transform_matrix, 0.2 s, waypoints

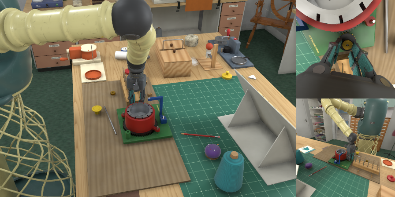R 610 -193 70, -1 0 -100, -78 62 1, 32. Base. Camera 219 -1276 919, 31 75 -58, 92 -38 0
matrix: -0.622 -0.783 -0.007 0.610 -0.783 0.622 -0.001 -0.193 0.005 0.005 -1.000 0.070; gripper: 0.032
base: 0.000 0.000 0.000

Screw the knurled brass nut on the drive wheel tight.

matrix: -0.034 -0.999 -0.001 0.602 -0.999 0.034 0.001 -0.189 -0.001 0.001 -1.000 0.069
base: 0.001 0.000 0.000
